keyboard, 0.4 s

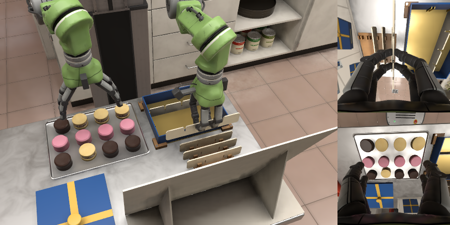R -201 619 581, 0 100 0, 95 0 32, 126, tips 18 -74 147, 18 74 147, -18 74 147, -18 -74 147. L 100 650 548, 0 100 -8, -32 7 95, 0, tips 18 5 146, 18 -7 145, -18 -7 145, -18 6 146. Base. Camera 1630, 1 75 67, 100 -1 0

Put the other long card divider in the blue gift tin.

L> a25 f6 w59 i4 j2
